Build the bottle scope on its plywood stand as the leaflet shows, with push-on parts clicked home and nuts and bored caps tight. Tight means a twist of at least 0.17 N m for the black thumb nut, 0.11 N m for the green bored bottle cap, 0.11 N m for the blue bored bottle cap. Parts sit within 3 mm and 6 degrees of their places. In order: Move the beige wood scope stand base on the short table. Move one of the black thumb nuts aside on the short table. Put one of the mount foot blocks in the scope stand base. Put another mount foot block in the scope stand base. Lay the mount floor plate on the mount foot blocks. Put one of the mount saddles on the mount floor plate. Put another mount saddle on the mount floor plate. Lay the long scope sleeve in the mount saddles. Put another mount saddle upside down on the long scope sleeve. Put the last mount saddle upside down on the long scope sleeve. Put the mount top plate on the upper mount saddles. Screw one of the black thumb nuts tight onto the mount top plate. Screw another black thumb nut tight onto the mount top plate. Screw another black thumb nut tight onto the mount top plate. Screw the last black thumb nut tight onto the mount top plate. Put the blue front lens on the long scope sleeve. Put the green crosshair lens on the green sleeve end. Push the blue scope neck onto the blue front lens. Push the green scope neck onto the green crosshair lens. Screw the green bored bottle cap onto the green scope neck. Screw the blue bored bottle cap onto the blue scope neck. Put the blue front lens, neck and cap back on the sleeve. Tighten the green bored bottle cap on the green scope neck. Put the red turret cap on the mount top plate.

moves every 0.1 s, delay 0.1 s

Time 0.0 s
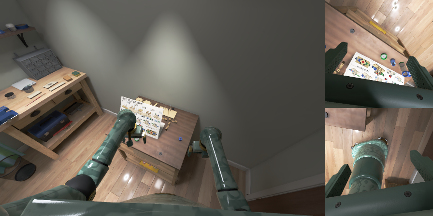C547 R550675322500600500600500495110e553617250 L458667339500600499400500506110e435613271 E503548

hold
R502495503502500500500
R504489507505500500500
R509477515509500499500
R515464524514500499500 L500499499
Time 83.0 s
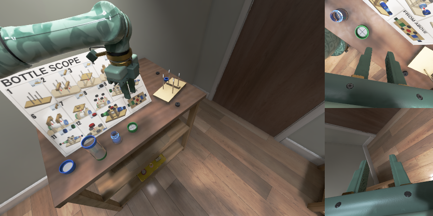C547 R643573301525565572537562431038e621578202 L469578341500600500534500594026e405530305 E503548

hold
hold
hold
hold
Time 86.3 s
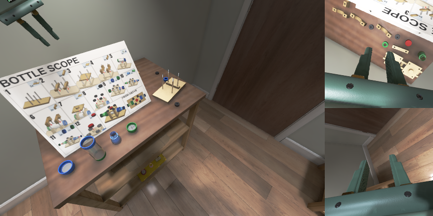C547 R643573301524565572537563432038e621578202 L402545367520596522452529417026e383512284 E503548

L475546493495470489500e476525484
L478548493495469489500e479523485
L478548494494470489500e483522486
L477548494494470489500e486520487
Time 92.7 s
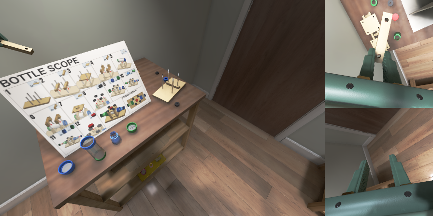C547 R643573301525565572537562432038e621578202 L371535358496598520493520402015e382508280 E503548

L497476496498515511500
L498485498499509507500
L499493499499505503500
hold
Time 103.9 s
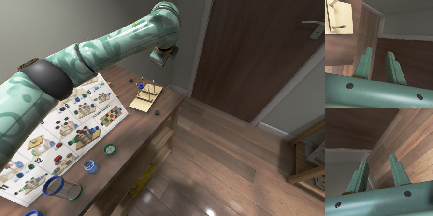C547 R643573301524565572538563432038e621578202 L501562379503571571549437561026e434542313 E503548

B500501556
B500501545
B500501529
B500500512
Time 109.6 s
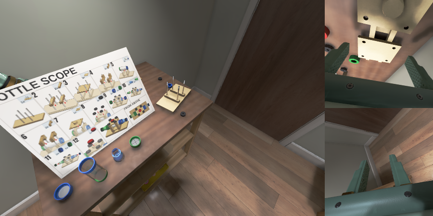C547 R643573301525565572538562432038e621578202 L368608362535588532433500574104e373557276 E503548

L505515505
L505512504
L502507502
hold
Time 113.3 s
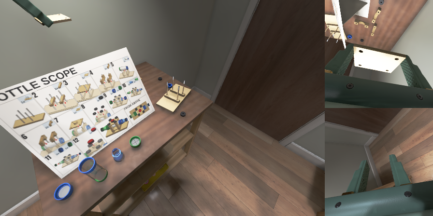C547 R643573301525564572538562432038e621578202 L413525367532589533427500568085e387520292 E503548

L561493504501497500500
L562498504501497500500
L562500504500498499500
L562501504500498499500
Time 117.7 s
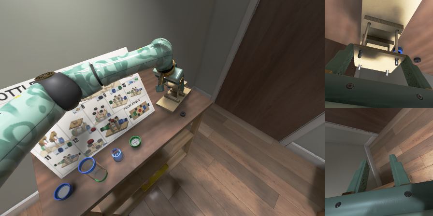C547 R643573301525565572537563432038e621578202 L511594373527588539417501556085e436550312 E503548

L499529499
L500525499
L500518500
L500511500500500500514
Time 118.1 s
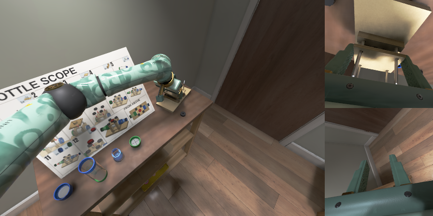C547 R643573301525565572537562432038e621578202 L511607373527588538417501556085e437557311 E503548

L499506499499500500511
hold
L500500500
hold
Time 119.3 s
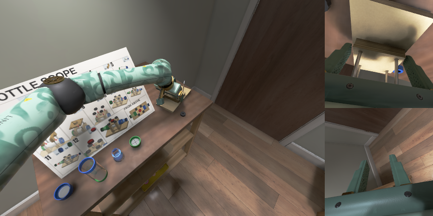C547 R643573301525565572537563432038e621578202 L511610373527588538417501555096e437550312 E503548

hold
hold
L498492496
L494483492e488486501
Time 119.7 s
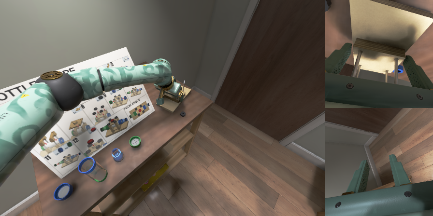C547 R643573301525565572537563432038e621578202 L511609373527589538417501555096e437549312 E503548

L488470487502499501500e479476500
L481460483504498502500
L477452480506497503500
L474448480507497503500
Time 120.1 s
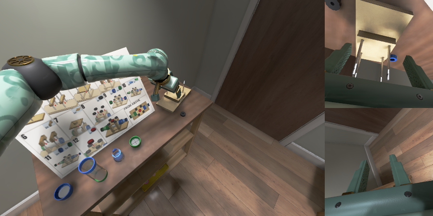C547 R643573301524565572538563432038e621578202 L505595367524587543416497554096e428540312 E503548

L475445482507496504500
L478443486508495504500
L486440497509495505500
L495438510509495505500e509461492
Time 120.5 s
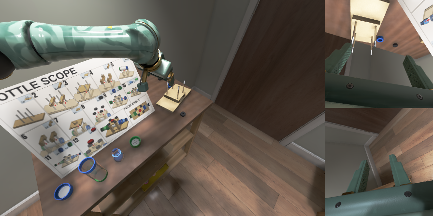C547 R643573301525564572538563432038e621578202 L495568361516581556413485546096e417521308 E503548

L504439521509495504500
L509442527509496504500
L512447529508496504500
L512453527507497503500
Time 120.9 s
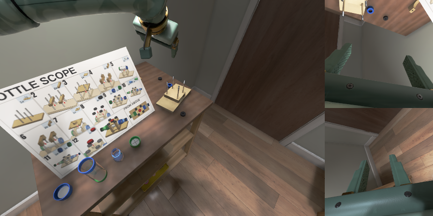C547 R643573301525564572537563432038e621577202 L497545370508575566411475539096e424510306 E503548

L509465521505498502500
L505477513503498501500
L502488506
L501496502502500500500
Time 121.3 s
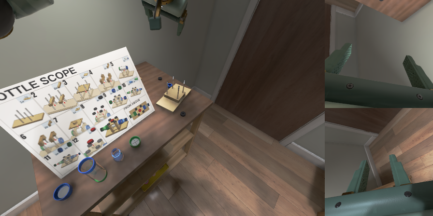C547 R643573301525565572537562431038e621577202 L500532378503572570411471534096e436506305 E503548

hold
hold
B500500502
B503498511
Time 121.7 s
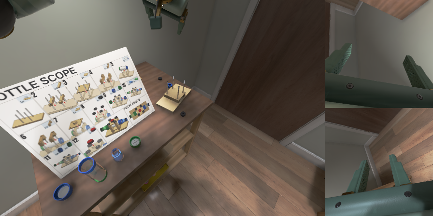C547 R643573301525565572537563432038e621577202 L501532379504571571411470534096e436506305 E503548

B508495527
B513492543
B517491554
B518491558
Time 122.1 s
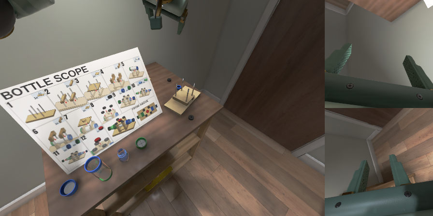C547 R643573301524564572537563432038e620578198 L501532379504571571411470534096e437506306 E503548

L499499499 B516491555
B513492545
B509495530
hold
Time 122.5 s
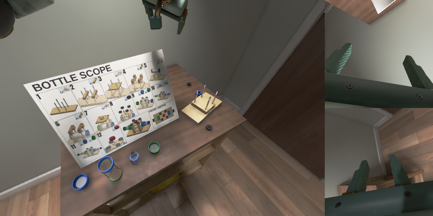C547 R643573301525565572537562431038e621577201 L501532378504571571411471534096e436506305 E503548

hold
hold
hold
hold
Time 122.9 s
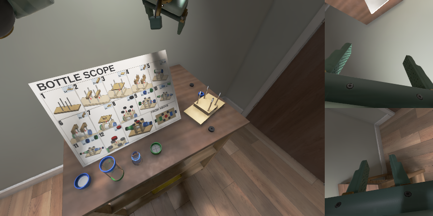C547 R643573301525565572537562432038e621577202 L501532378504571571411470534096e436506305 E503548

hold
hold
L494499503499498496500
L486500508497495491500
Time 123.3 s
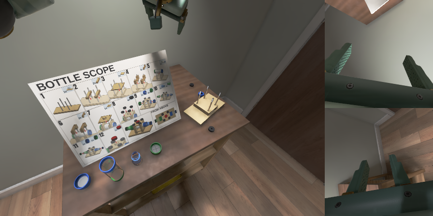C547 R643573301525565572537563432038e621577202 L500532379504571571411471534096e436506305 E503548

L473500516495490484500
L463499522493486478500
L456499525492484474500
L454499525491483473468
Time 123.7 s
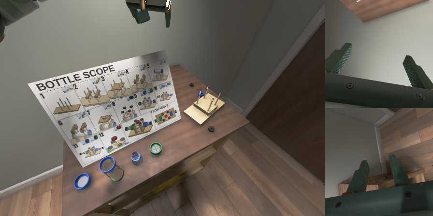C547 R643573301524565572538563432038e621577202 L485532388514575565401505516096e425510306 E503548

L458499521490483473500
L464499515488482474460
L467500508487482475500
L468499502486481475500
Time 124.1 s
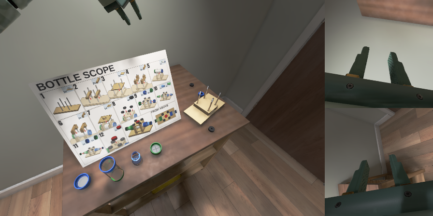C547 R643573301525565572537563432038e621577202 L470532395526577558409539489036e419514306 E503548

L469500493485481476500
L471501484483481476500e471503491
L474507479482482477500e467505488
L476517478482482479500e466510488
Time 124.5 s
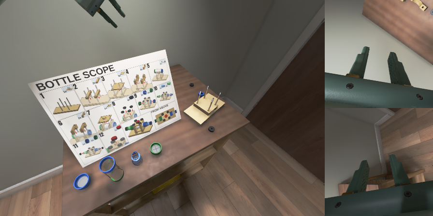C547 R643573301525564572537563432038e621577202 L456533390541578547441562449036e405517302 E503548

L480536478481483482500e466517487
L484552479480485485500
L486560480480485487500
L487562481480485487500
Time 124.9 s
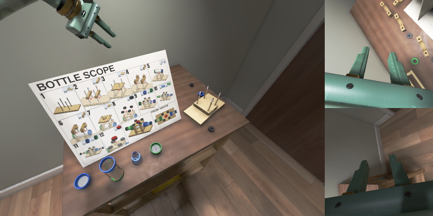C547 R643573301524565572538563432038e621578202 L448554381549579536472554420036e392526297 E503548

L487561481480485487500
L488559481481486486500
L488560481481486486500
L487559481481485487500
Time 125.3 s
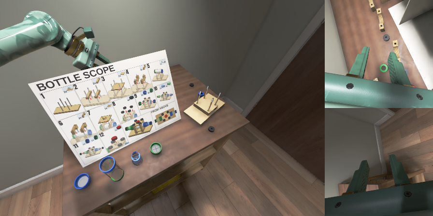C547 R643573301524565572537563432038e621578202 L443580373559577525502530405036e384539291 E503548

L488556482482486488500e490522489
L489551484483487488500
L491538489488490491500
L494524493492494495500
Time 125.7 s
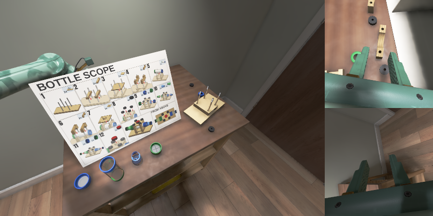C547 R643573301525565572538562432038e621578202 L438601367566572519522505403036e381547288 E503548

L497511496496497498500
hold
L500500499
hold
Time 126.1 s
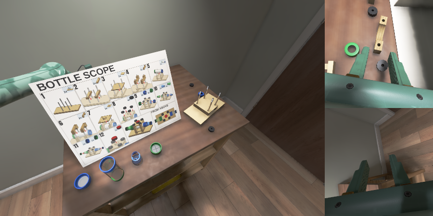C547 R643573301525565572538563432038e621578202 L437605365568571519527500404036e380550287 E503548

L501500500
L504503501
L507508502
L511513503500501499500
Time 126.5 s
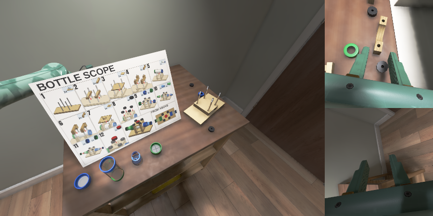C547 R643573301525565572537563432038e621578202 L439607366568571519527500404036e381551288 E503548

L513514503
L512513503
L510510502
L508508501
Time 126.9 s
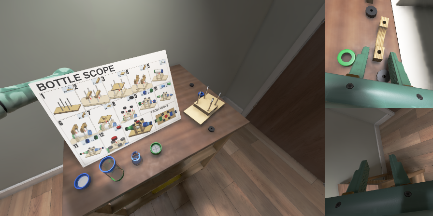C547 R643573301525565572537562432038e621578202 L444613367569570518526500403036e385555291 E503548

L506506502
L503503501
hold
hold
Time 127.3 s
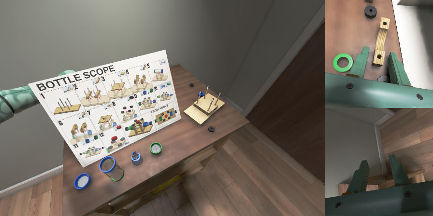C547 R643573301525565572538562432038e621578202 L446615368569570518526500403036e386556292 E503548

L500499500500500501464
hold
hold
hold
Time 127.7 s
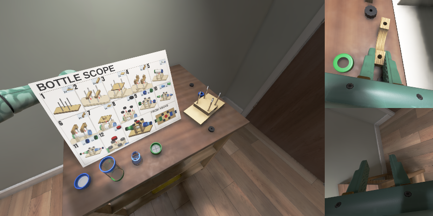C547 R643573301525565572537562432038e621578202 L446615368568571518526500403015e386555292 E503548

hold
L500495499
L500489499
L500481500
L500476500
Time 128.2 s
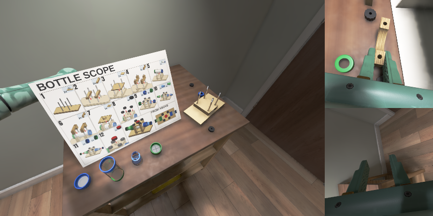C547 R643573301525565572537563432038e621578202 L446610368568571518526500403016e385553291 E503548

L500478500
L500485499
L500492499
L500497499500500499500
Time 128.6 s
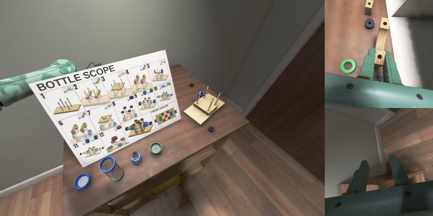C547 R643573301525565572538563432038e621578202 L446603368568571518526500403016e384550291 E503548

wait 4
L500500500
hold
hold
L501494501504504502500
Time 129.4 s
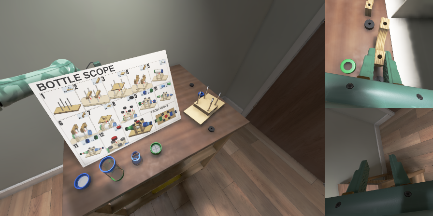C547 R643573301525565572537562432038e621578202 L446604368569571518526500403016e384550291 E503548

L501488502508508503500
L501481503513512505500e500490502
L501475505517516506500
L501470506520520508500
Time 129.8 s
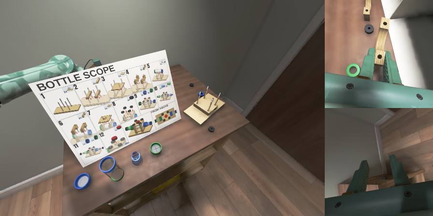C547 R643573301525565572538562432038e621578202 L446599369567572519514512402016e384548291 E503548

L501468507523523509500
L501466507524523509500
L502466507523523508500
L502466507523523509500
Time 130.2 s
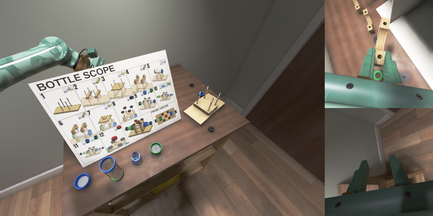C547 R643573301525565572538562432038e621578202 L447583372565573522475547415016e385543293 E503548

L502466508523523509500
L501466508523523508500
L502466508524523508500
L502466507524522509500
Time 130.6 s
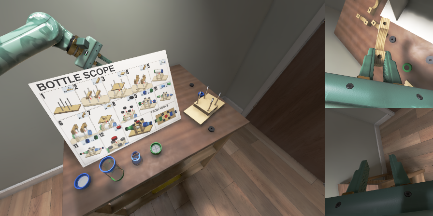C547 R643573301525565572537563432038e621578202 L447569376564573525443566451016e388540295 E503548

L502465507524523509500
L502466507523523509500
L501466508523523509500e510488506
L502466507524523509500e509486505
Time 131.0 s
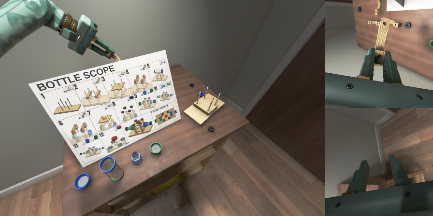C547 R643573301525565572537562432038e621578202 L448554379563572529425566499016e392535298 E503548

L502465507524523509500
L502465507523522509500
L503466507523523508500
L503467508524523508500
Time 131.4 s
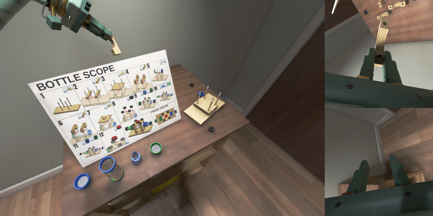C547 R643573301525564572537562432038e621577202 L449539383565569531426548547016e398529302 E503548

L503470509524522509500
L504478509524522510500
L504487508524521511500
L504494509524521512500
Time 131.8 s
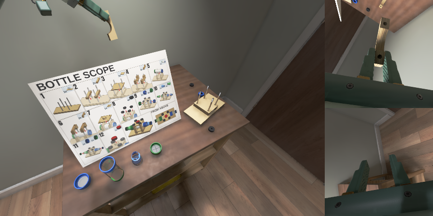C547 R643573301525565572537562432038e621577202 L451528387567567533445515582016e407524305 E503548

L504498509524521512500
L505499508524521512500
L505499507525521512500
L506499504525521512500
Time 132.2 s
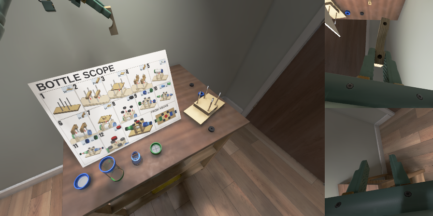C547 R643573301525565572537562432038e621577202 L452527390566566535471479593016e411523306 E503548

L507499501524520512500
L508499497524520513500
L508499494524521513500
L508499492523521513500e491508498
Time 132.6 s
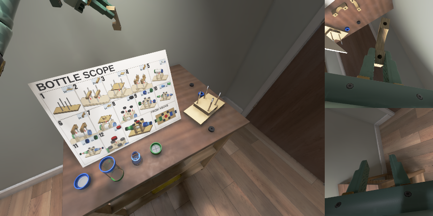C547 R643573301525565572537562432038e621577202 L456527390565565539512440579016e410528307 E503548

L509499490523521513500
L509499489523520513500
L510499489524520514500
L511499487524520514500
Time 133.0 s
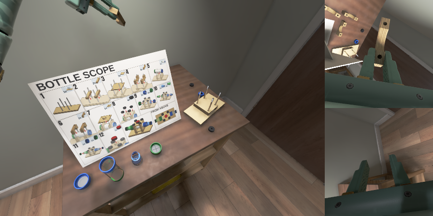C547 R643573301525565572537563432038e621577202 L459526387565564541542425550016e407531306 E503548

L513500483523520514500
L514500481523521515500
L513500481522520515500
L513500482522520515500
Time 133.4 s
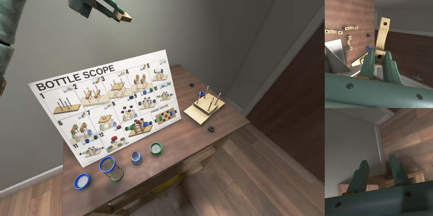C547 R643573301525565572537563432038e621577202 L466527379564563544570429499016e403538305 E503548

L513500482522520515500
L513500482521519514500
L511499484520517513500
L508499488514512509500
